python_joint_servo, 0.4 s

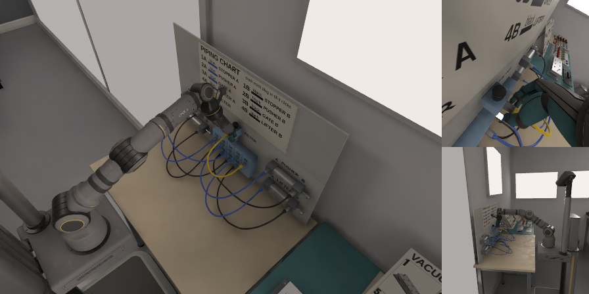R joints 19 49 44 47 -58 84 110, 643 -66 231, 30 23 -93, 0 -97 -24, 21, tips 12 23 104, 17 57 105, 4 56 105. Torso joints 568. Base. Camera 108 -642 1058, 43 50 -75, 76 -65 1
arm.servo_j([0.340, 0.858, 0.773, 0.816, -1.011, 1.462, 1.911])
arm.gripper.move(0.021)
arm.move_thumb(0.012, 0.023, 0.104)
arm.move_index(0.017, 0.057, 0.105)
arm.move_middle(0.004, 0.056, 0.105)
torso.move(0.568)
base.move(0.000, 0.000, 0.000)

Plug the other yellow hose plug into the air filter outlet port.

arm.servo_j([0.342, 0.860, 0.772, 0.818, -1.011, 1.459, 1.911])
arm.gripper.move(0.010)
arm.move_thumb(0.012, 0.028, 0.104)
arm.move_index(0.017, 0.051, 0.104)
arm.move_middle(0.004, 0.051, 0.105)
